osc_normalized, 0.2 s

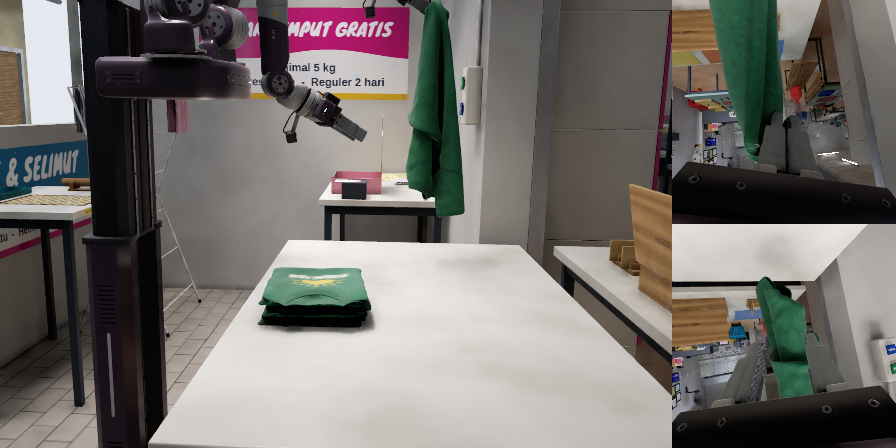R 414 40 339, 80 32 -51, -38 93 0, 45. L 596 139 627, 82 10 -56, 4 97 24, 7. Base. Camera 472 -1478 400, -7 98 -18, 100 7 1

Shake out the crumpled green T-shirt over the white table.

[0.000, 0.000, 0.000, 0.000, 0.000, 0.000, 0.03, -0.010, -0.010, -0.001, 0.005, 0.000, 0.152, 0.92, 0.000, 0.000, 0.000]
